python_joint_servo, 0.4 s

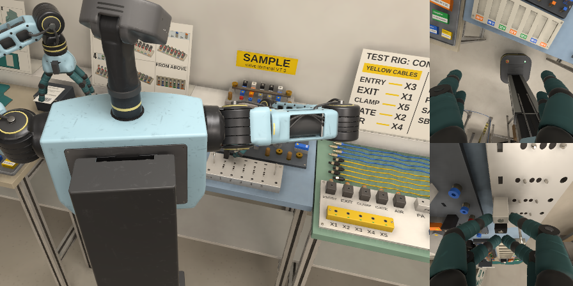R joints 49 87 -79 111 -75 44 29, 396 -304 67, 17 48 -86, -94 33 0, 21, tips 18 -19 131, 19 18 131, -19 8 128, -19 -8 128. L joints 104 61 -78 124 -70 106 -23, 362 203 341, 0 0 -100, 0 -100 0, 112, tips 19 66 131, 19 -66 131, -19 -66 131, -19 66 131. Torso joints 799. Base. Camera -620 -89 992, 75 -11 -66, -11 -99 4
right.servo_j([0.851, 1.514, -1.373, 1.943, -1.301, 0.768, 0.508])
right.gripper.move(0.021)
right.move_thumb(0.018, -0.019, 0.131)
right.move_index(0.019, 0.018, 0.131)
right.move_middle(-0.019, 0.008, 0.128)
right.move_ring(-0.019, -0.008, 0.128)
left.servo_j([1.815, 1.056, -1.355, 2.169, -1.221, 1.849, -0.395])
left.gripper.move(0.112)
left.move_thumb(0.019, 0.066, 0.131)
left.move_index(0.019, -0.066, 0.131)
left.move_middle(-0.019, -0.066, 0.131)
left.move_ring(-0.019, 0.066, 0.131)
torso.move(0.799)
base.move(0.000, 0.000, 0.000)

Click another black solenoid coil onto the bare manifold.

right.servo_j([0.890, 1.536, -1.329, 1.979, -1.298, 0.835, 0.557])
right.gripper.move(0.027)
right.move_thumb(0.018, -0.022, 0.131)
right.move_index(0.019, 0.022, 0.131)
right.move_middle(-0.019, 0.019, 0.130)
right.move_ring(-0.019, -0.019, 0.130)
